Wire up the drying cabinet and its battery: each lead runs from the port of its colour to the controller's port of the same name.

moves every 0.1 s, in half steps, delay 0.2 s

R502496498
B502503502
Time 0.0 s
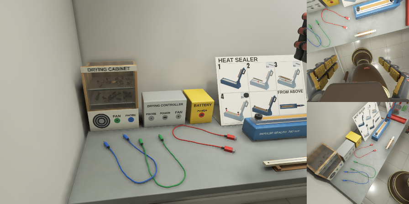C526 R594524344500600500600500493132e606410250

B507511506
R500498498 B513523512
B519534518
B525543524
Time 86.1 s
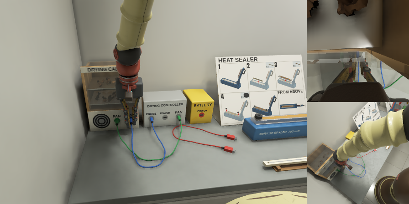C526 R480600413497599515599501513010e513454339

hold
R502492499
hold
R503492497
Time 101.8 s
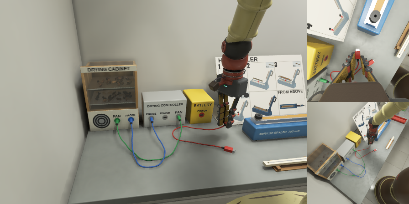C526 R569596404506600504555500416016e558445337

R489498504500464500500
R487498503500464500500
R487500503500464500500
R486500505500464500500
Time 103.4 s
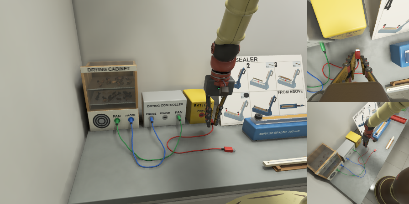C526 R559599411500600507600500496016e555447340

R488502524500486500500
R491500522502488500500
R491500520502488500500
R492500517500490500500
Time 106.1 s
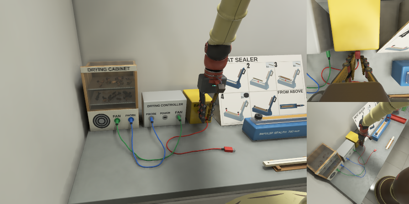C526 R555600421499600507599500513016e553453346

R501496502
R501496502
R499496504
hold
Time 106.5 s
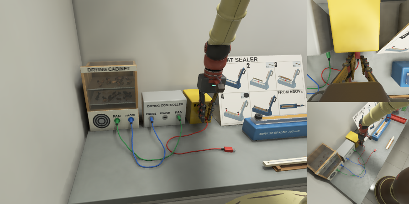C526 R555600422499600507599500513016e553453346

R500498498
hold
hold
hold
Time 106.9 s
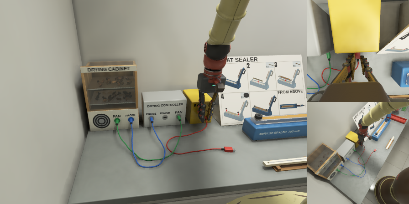C526 R555600422499600507599500513016e553453347

hold
hold
R502496499
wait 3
R502496500
hold
R501494502
hold
R501494504
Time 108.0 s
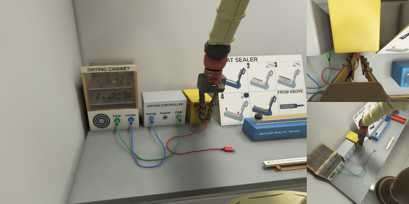C526 R555600422499600507599501513016e553453347

hold
R501494506
R500494508
hold
R500494508
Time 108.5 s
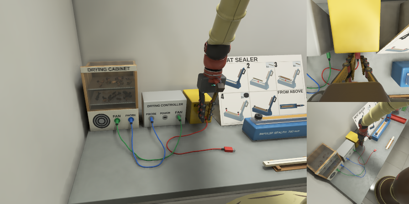C526 R555600422499600506599501513016e553454347

R500494510
hold
R500494510
R502494511
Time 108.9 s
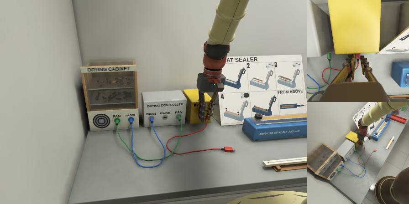C526 R555600423499600506599501513016e553454347

hold
R501494513
hold
hold
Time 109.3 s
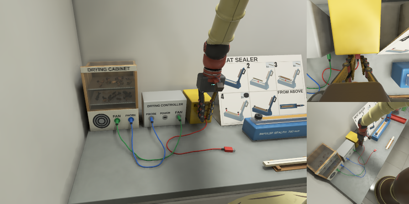C526 R555600423499600506599501513016e553454348

R501494513
hold
hold
hold
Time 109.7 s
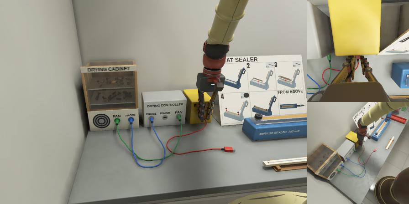C526 R555600424499600506599501513016e553455348

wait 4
R503494507
R503494505
hold
R503494503
hold
R502494500
R502494499
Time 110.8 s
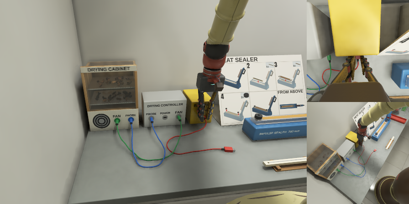C526 R555600424499600506599501513016e553454348

hold
R503494497
hold
hold
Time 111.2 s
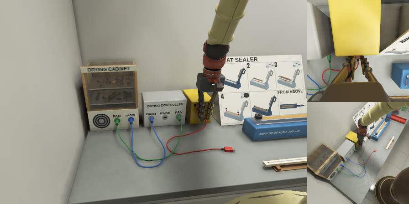C526 R555600424499600507599501513016e553454347

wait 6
R500496498500500500500
hold
hold
hold
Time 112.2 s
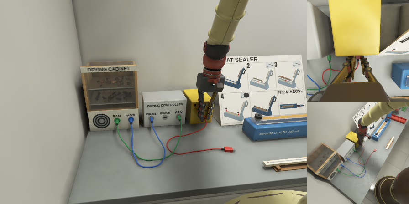C526 R555600424498600507599501513016e553454347

hold
hold
hold
hold
R500498498500500500515
R500498498500500500511
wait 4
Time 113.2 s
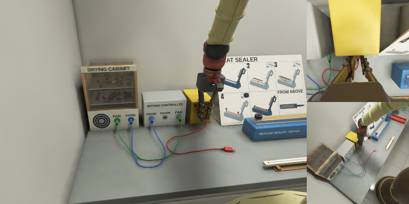C526 R555600424498600507599501513017e553454347

hold
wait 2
R501494496
R502484490500504500500
R504474484500508500500
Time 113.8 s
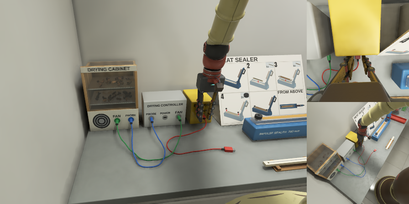C526 R555600424499600507599501513028e553454347

R505468479500508500500
R506468477500510498500
R506474477500512498500
R503482478500514500500
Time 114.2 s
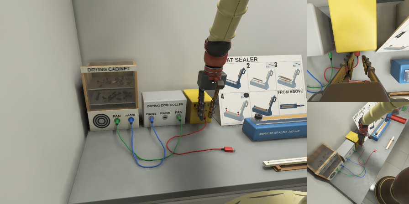C526 R555597422499600507600501509028e553451344

R506490477500518502500
R506494477500524500500
R506496477500526500500
R504496476500528500500
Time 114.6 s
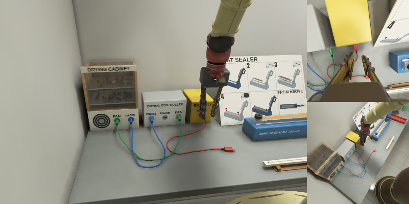C526 R556593417500600508600500499028e553447341

R505494479500530500500
R507496477498530500500
R507498477498532500500
R506498477500534500500
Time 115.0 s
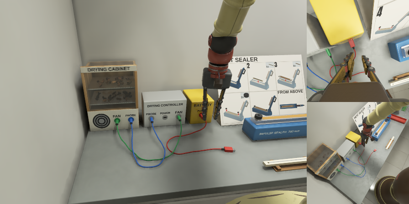C526 R557593413501600508598500479028e553445338

R505498479500534500500
R506500477500534500500
R505500477500534500500
R505498479500534500500
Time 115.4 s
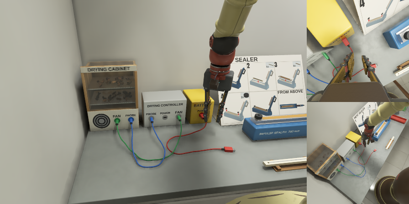C526 R559593408503600507589500455028e553443336

R507496481500536500500
R507498479500536500500
R507500479500536500500
R505500479500536500500
